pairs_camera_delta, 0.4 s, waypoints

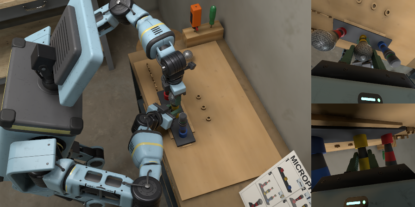R 81 21 1446, 63 -30 71, -73 -53 43, 27. L 76 -25 1379, 7 56 83, 38 75 -54, 50. Base. Camera 1291, -6 -56 -83

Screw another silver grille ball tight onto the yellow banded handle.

R: position x=+0 y=+0 z=+0 rotation rx=-0.1 ry=+0.0 rz=-0.1 grip=-10 | L: rotation rx=+3.1 ry=+26.7 rz=+39.6 grip=-10 | base forward=+0 left=+0 turn_left=+0.0
